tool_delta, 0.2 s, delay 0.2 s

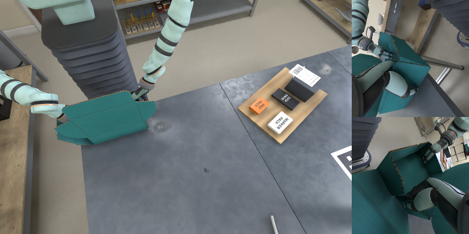R -369 685 312, -8 95 -30, 92 18 33, 0, tips 13 33 104, 18 42 105, 5 43 104. L -169 706 425, 13 92 -37, 94 1 35, 10, tips 13 -28 103, 18 -49 105, 3 -54 104. Base. Camera 1483, -1 88 47, 100 2 0

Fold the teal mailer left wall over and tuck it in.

R502497509501501500500t504532482i497479488m499493496 L499504511499493500490t501491497i499511496m500500500 B500500500
